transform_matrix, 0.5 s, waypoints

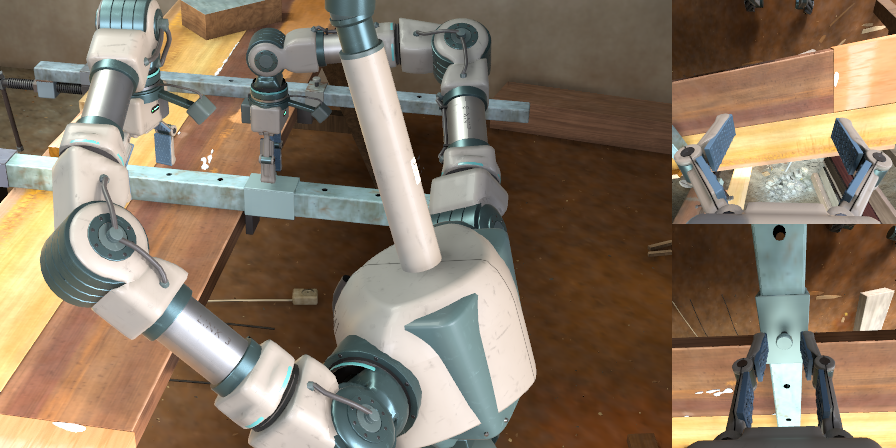R 504 -432 880, 0 0 -100, -22 98 0, 34. L 451 38 1107, 0 0 -100, 0 100 0, 96. Base. Camera -283 1113 1825, 34 -78 -52, -92 -40 1
right matrix: -0.975 -0.221 -0.002 0.504 -0.221 0.975 0.000 -0.432 0.002 0.001 -1.000 0.880; gripper: 0.034
left matrix: -1.000 0.000 -0.002 0.451 0.000 1.000 0.002 0.038 0.002 0.002 -1.000 1.107; gripper: 0.096
base: 0.000 0.000 0.000

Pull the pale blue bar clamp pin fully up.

right matrix: -0.977 -0.212 0.000 0.504 -0.212 0.977 0.004 -0.432 0.000 0.004 -1.000 0.874
left matrix: -1.000 0.000 -0.001 0.451 0.000 1.000 0.001 0.038 0.001 0.001 -1.000 1.107
base: 0.000 0.000 0.001
